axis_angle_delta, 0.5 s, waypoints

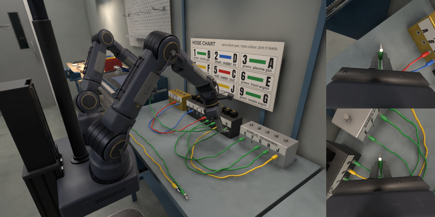R 565 -206 106, 20 -27 -94, -80 -60 0, 12. L 504 406 90, 22 26 -94, 77 -64 0, 12. Base. Camera -25 -769 575, 43 81 -41, 87 -49 -7

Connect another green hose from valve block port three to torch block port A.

right position: 2.4 17.3 0.4; rotation: 0.00 0.00 1.00 34.3; gripper: 0.0
left position: 7.3 1.8 1.6; rotation: 0.01 0.00 -1.00 30.4; gripper: 0.0
base: 0.0 0.0 0.0
